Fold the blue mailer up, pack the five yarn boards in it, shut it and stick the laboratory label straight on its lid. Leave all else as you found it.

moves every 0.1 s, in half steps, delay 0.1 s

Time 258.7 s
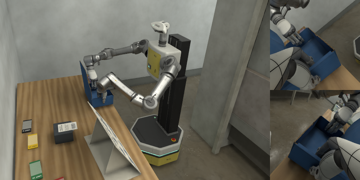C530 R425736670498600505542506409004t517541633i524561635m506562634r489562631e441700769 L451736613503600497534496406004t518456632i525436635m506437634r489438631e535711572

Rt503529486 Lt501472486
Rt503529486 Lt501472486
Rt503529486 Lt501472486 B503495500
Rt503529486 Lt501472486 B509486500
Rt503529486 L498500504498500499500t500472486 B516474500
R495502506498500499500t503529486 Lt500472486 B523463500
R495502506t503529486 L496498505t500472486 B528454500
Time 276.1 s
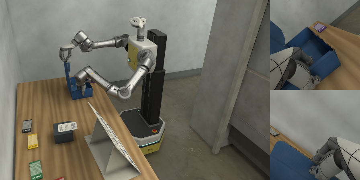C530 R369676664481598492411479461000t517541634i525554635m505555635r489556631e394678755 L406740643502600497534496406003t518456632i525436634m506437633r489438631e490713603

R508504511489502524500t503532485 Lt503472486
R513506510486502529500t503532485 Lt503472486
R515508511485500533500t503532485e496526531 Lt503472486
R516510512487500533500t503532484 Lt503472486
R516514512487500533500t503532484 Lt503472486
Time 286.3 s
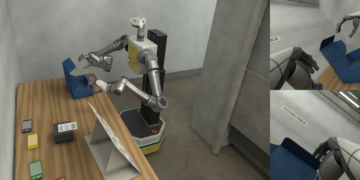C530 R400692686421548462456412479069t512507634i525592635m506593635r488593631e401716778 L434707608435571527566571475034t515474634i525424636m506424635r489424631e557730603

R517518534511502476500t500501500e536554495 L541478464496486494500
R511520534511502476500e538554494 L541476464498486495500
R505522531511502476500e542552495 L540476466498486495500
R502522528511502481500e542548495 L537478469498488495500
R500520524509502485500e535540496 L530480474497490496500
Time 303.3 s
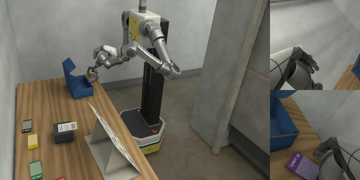C530 R411741726499600500414499550068t512509634i525593635m507593635r489543571e483708784 L449640593436576513574565486034t515474634i525424636m506424635r489424631e571662602

R502518501
R502518501
R504514502
R503510499
R502506501
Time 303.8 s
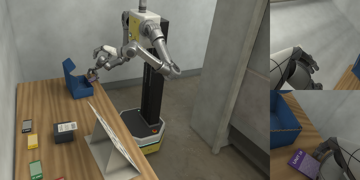C530 R411745725499600501414499550068t512509634i525593635m507593635r489543571e484708784 L449640593436576513574565486034t515474634i525424636m506424635r489424631e571662602

hold
hold
Rt501503500i500496500m500496500
Rt501507500i500493500m500493500
Rt502510500i500490500m500490500
R501502503t502512500i500489500m500489500
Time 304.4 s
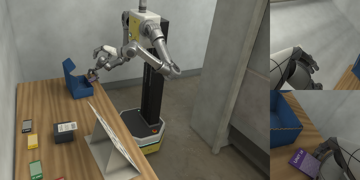C530 R411746725499600500414499550061t512511634i525588635m507588635r489543571e484708784 L449640593436576513574565486034t515474634i525424636m506424635r489424631e571662602

Rt502510500i500495500m500495500
Rt499500500i500501500m501500500
Rt500505500i500499500m500499500r500500499
Rt500510499i500495499m500496499r500500497
Rt501513498i499493499m500494498r500500497
Rt501513498i499495499r500500497
Rt501515498i499493499m500494499r500500497
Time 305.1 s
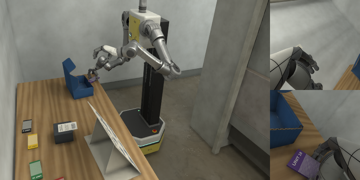C530 R411746725500600500414500550051t513515634i526582635m507583635r489544569e484708784 L449640593436576513574565486034t515474634i525424636m506424635r489424631e571662602

Rt501514498r500500497
R500498504t501514498r500500497
R500494504t501514499r500501497
R500490504t501514499r500501497e490500502
R499484502t501514499m499493499r500501497
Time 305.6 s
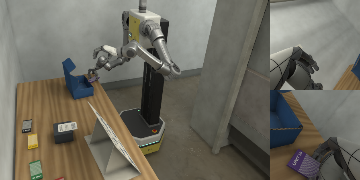C530 R411745725499600500414499550050t513516634i525582635m507582635r489544564e484709784 L448640593436576513574565486034t515474634i525424636m506424635r489424631e571662602

R497482501t501514499
R500484500t501514498r500501498
Rt501514498
R501496503t501514498r500502499
Rt501514498
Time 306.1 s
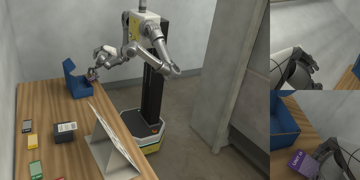C530 R411742725499600500414499550050t513515634i525582635m506582635r489546561e483709784 L449640593436576513574565486034t515474634i525424636m506424635r489424631e571662602

Rt501514498
Rt501514498
Rt501514498
Rt501514498
Rt501514498
Rt501514498
R499496502500498500500t501514498
R500492500500492500500t500514498
R502488501500486500500t500514498
R502482501500482500500t500514498
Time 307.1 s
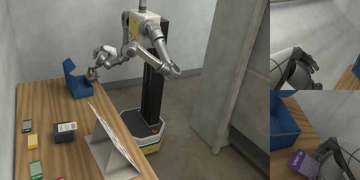C530 R411742725499600501412499548050t513515634i525582635m506582635r489547560e483708784 L449640593436576513574565486034t515474634i525424636m506424635r489424631e571662602

R500478500500478500500t500514498
R498478499500476500500t500514498
R496478498498476499500t500514498
R496476498498478499500t500514498
R497476496500478500500t500514498
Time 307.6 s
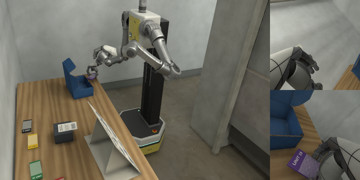C530 R411737725499600501405499530050t513515634i525582635m506582635r489547560e480708790 L449640593436576513574565486034t515474634i525424636m506424635r489424631e571662602

R497476496500476500500t500514498e475496521
R495476496500476500500t500514498
R494474493498476499500t500514498
R496472489498478499500t500514498
R497470488500478500500t500514498
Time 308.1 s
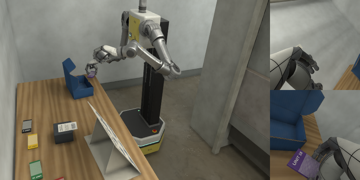C530 R409731723500600501400499509050t513515634i525582635m506582635r489547560e475707795 L448640594436576513574565486034t515474634i525424636m506424635r489424631e571662602

R497470483500476500500t500514498
R495472478498476499500t500514498
R494474475498478499500t500514498
R493476472500478500500t500514498
R494480471500478500500t500514498e461492493
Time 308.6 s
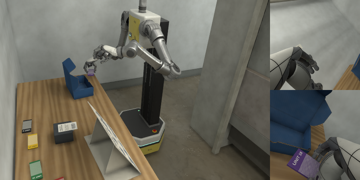C530 R408723717500600500401500488050t513515634i525582635m506582635r489547560e468706795 L449640593436576513574565486034t515474634i525424636m506424635r489424631e571662602

R490484469497478501500t500514498
R488488464497480501500t500514498
R484492455500484500500t500514498m500493498
R481494447500484500500t499514498
R478494443498484499500t499514498
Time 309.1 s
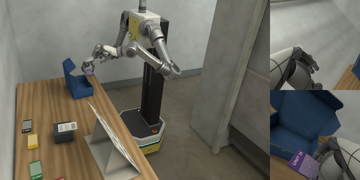C530 R405720707499600501404499470050t513515634i525582635m506582635r489547560e459704791 L449640594436576513574565486034t515474634i525424636m506424635r489424631e571662602

R475494440498484499500t499514498
R474496437498486499500t499514498e453480458
R475496435497486501500t499514498e437470468
R476496438499486502500t499514498e437468470
R479498441499486502500t499514498e453474463
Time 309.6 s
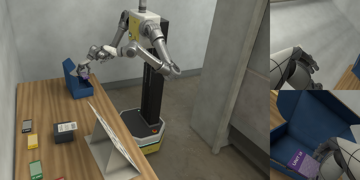C530 R398719691500600500410500457050t513515634i525581635m507582635r489547560e447699781 L449640593436576513574565486034t515474634i525424636m506424635r489424631e571662602

R484506440t499514498e459474461
R485518442t499514498e460472463
R487532452t499514498e462472473
R491544467t499514498e470478484
R493550486t499514498e489492495
